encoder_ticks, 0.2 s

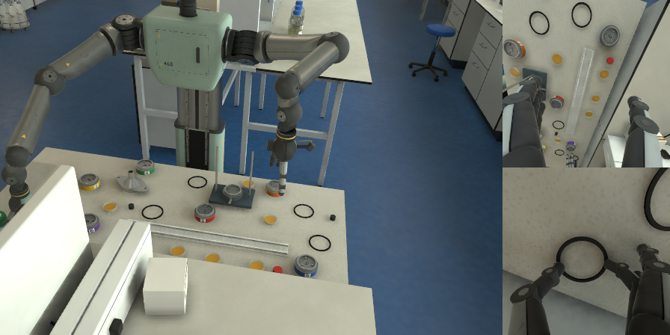R joints 74 34 -126 42 -48 21 -15, 594 -448 19, -1 0 -100, -58 81 1, 61, tips 0 -43 145, 23 81 144, 0 35 146, -23 81 144. L joints 129 64 -133 104 -79 14 -45, 483 430 333, 0 -1 -100, 98 18 0, 126, tips 0 76 145, 23 -74 147, 0 -74 147, -23 -74 147. Torso joints 881. Base. Camera 1619 471 1162, -81 -10 -58, -17 98 7
2888,2432,616,2530,1506,2286,1881,61,0,-43,145,23,81,144,0,35,146,-23,81,144,3512,2779,538,3228,1147,2208,1536,126,0,76,145,23,-74,147,0,-74,147,-23,-74,147,881,0,0,2048

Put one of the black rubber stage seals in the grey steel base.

2894,2439,619,2544,1503,2280,1882,46,0,-35,144,23,78,145,0,20,144,-23,78,145,3512,2779,538,3228,1147,2208,1536,126,0,76,145,23,-74,147,0,-74,147,-23,-74,147,881,0,0,2048
